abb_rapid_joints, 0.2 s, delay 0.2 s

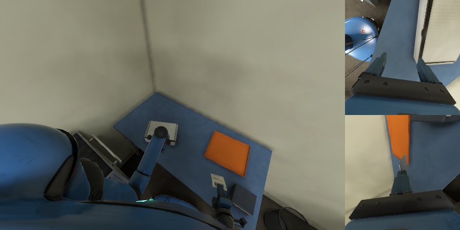R joints -43 -52 123 -65 -39 -8, 295 -188 174, 86 3 -50, -50 -2 -86, 0. L joints -5 -2 108 -1 -98 -87, 450 188 140, 14 0 -99, 99 -2 14, 82. Torso joints 812. Base. Camera 105 24 934, 61 19 -77, 30 -95 0
T_ROB_R: MoveAbsJ [-43.4,-51.5,123.1,-64.6,-39.4,-7.7], vmax, fine, tool0;
T_ROB_R: g_MoveTo 0.3;
T_ROB_L: MoveAbsJ [-4.6,-2.1,107.6,-0.5,-97.7,-86.6], vmax, fine, tool0;
T_ROB_L: g_MoveTo 81.9;
Set_torso [812.4];
Set_base [0.0,0.0,0.0];

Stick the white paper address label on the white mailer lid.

T_ROB_R: MoveAbsJ [-41.9,-51.8,123.1,-64.7,-37.9,-8.1], vmax, fine, tool0;
T_ROB_R: g_MoveTo 0.0;
T_ROB_L: MoveAbsJ [-5.0,-2.2,107.8,-0.7,-97.8,-86.3], vmax, fine, tool0;
Set_base [6.0,16.9,6.7];
